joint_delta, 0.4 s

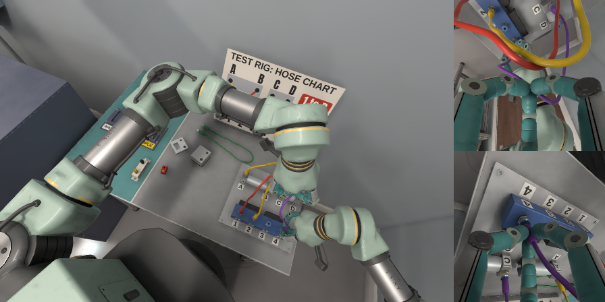R joints 78 42 -84 107 -116 95 106, 451 -142 91, -11 26 -96, -29 92 28, 8, tips 0 -10 145, 11 6 146, -11 6 146. L joints 96 13 -74 99 -120 106 72, 470 -69 290, 10 -32 -94, 95 31 0, 3, tips 0 10 135, 7 -4 134, -9 -5 135. Torso joints 383. Base. Camera 223 -6 765, 41 25 -88, 65 -76 9

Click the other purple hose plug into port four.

R481498494493490486500492t500509495i482492490m518492490 L512510506502511510492564t500531508i528484510m473484509 B500500500
